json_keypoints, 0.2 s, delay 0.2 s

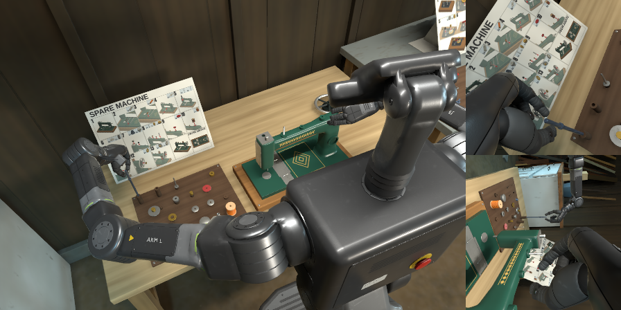R 400 -212 281, 66 32 -68, -27 95 18, 10, tips 15 29 124, 15 64 125, 6 43 75, -10 40 66, -22 39 59. L 572 458 189, 0 0 -100, -82 57 0, 6, tips 15 -32 124, 16 -62 125, 7 -43 75, -10 -40 66, -22 -39 60. Base. Camera -245 318 1036, 64 -18 -75, -36 -93 -8
{"right": {"points": [320.8, -250.0, 362.6, 403.8, -225.7, 278.1, 395.8, -197.6, 283.6], "thumb": [14.8, 29.2, 124.4], "index": [15.3, 64.5, 125.3], "middle": [6.3, 43.4, 74.6], "ring": [-9.8, 39.9, 65.8], "little": [-21.7, 39.3, 59.3]}, "left": {"points": [571.7, 458.2, 308.7, 561.3, 465.7, 188.7, 582.5, 450.9, 188.7], "thumb": [15.3, -31.8, 124.2], "index": [15.6, -61.8, 125.2], "middle": [6.5, -43.5, 74.7], "ring": [-10.1, -40.3, 66.3], "little": [-21.6, -39.0, 60.1]}, "base": [0.0, 0.0, 0.000]}

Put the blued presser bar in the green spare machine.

{"right": {"points": [320.8, -250.0, 362.5, 403.9, -225.8, 278.0, 395.8, -197.4, 283.5], "thumb": [14.7, 29.6, 124.4], "index": [14.8, 65.2, 125.9], "middle": [6.2, 43.3, 74.6], "ring": [-9.8, 40.2, 65.1], "little": [-21.6, 39.3, 59.4]}, "left": {"points": [575.3, 458.6, 304.4, 564.8, 466.2, 184.4, 586.1, 451.4, 184.4], "thumb": [15.3, -31.9, 124.2], "index": [15.1, -62.2, 125.2], "middle": [6.5, -44.1, 74.1], "ring": [-10.1, -39.7, 65.8], "little": [-21.4, -39.1, 60.3]}}
